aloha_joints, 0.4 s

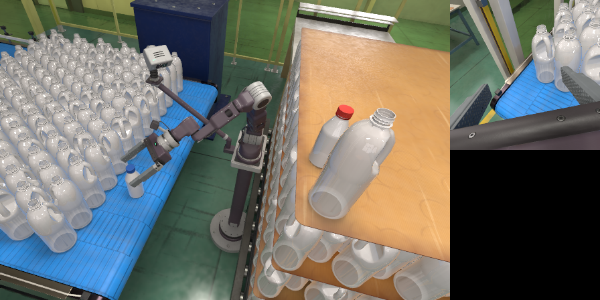R joints -4 25 -50 115 -28 -13 45, 516 -380 1187, 58 -64 -50, -74 -67 0, 110. Camera 998 10 1862, -71 -10 -70, -23 97 9
[-0.062, 0.428, -0.876, 2.006, -0.493, -0.227, 0.793, 1.00]

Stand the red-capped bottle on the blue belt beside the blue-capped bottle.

[0.043, 0.171, -0.519, 1.938, -0.691, 0.022, 0.802, 1.00]
